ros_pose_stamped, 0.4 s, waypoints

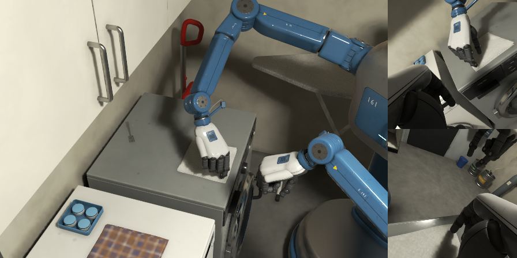R 688 -252 876, -1 0 -100, -1 100 0, 37, tips 21 26 177, 22 107 178, 9 62 105, -14 57 94, -30 56 85. L 629 19 988, 1 -1 -100, -71 71 -1, 26, tips 21 -34 176, 22 -100 178, 9 -62 106, -14 -57 94, -31 -56 85. Camera 1300 740 2044, -35 -68 -64, -89 46 0
right_pose: {position: {x: 0.6882, y: -0.2517, z: 0.8763}, orientation: {x: 0.003, y: -1.000, z: -0.001, w: 0.004}}
right_gripper: {position: 0.0373}
right_thumb: {thumb_x: 0.0214, thumb_y: 0.0257, thumb_z: 0.1766}
right_index: {index_x: 0.0216, index_y: 0.1070, index_z: 0.1776}
right_middle: {middle_x: 0.0087, middle_y: 0.0617, middle_z: 0.1052}
right_ring: {ring_x: -0.0144, ring_y: 0.0569, ring_z: 0.0936}
right_little: {little_x: -0.0299, little_y: 0.0558, little_z: 0.0846}
left_pose: {position: {x: 0.6286, y: 0.0193, z: 0.9876}, orientation: {x: -0.382, y: 0.924, z: -0.004, w: 0.001}}
left_gripper: {position: 0.0259}
left_thumb: {thumb_x: 0.0212, thumb_y: -0.0337, thumb_z: 0.1763}
left_index: {index_x: 0.0216, index_y: -0.0998, index_z: 0.1780}
left_middle: {middle_x: 0.0089, middle_y: -0.0621, middle_z: 0.1057}
left_ring: {ring_x: -0.0140, ring_y: -0.0571, ring_z: 0.0939}
left_little: {little_x: -0.0306, little_y: -0.0555, little_z: 0.0847}

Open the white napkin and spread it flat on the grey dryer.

right_pose: {position: {x: 0.6883, y: -0.2517, z: 0.8743}, orientation: {x: 0.003, y: -1.000, z: -0.003, w: 0.008}}
right_gripper: {position: 0.0377}
right_index: {index_x: 0.0213, index_y: 0.1068, index_z: 0.1779}
right_middle: {middle_x: 0.0086, middle_y: 0.0617, middle_z: 0.1059}
right_ring: {ring_x: -0.0146, ring_y: 0.0567, ring_z: 0.0935}
right_little: {little_x: -0.0298, little_y: 0.0553, little_z: 0.0852}
left_pose: {position: {x: 0.6287, y: 0.0187, z: 0.9873}, orientation: {x: -0.382, y: 0.924, z: -0.004, w: 0.001}}
left_gripper: {position: 0.0260}
left_thumb: {thumb_x: 0.0211, thumb_y: -0.0336, thumb_z: 0.1763}
left_index: {index_x: 0.0214, index_y: -0.0997, index_z: 0.1783}
left_middle: {middle_x: 0.0087, middle_y: -0.0616, middle_z: 0.1060}
left_ring: {ring_x: -0.0135, ring_y: -0.0571, ring_z: 0.0940}
left_little: {little_x: -0.0296, little_y: -0.0550, little_z: 0.0849}
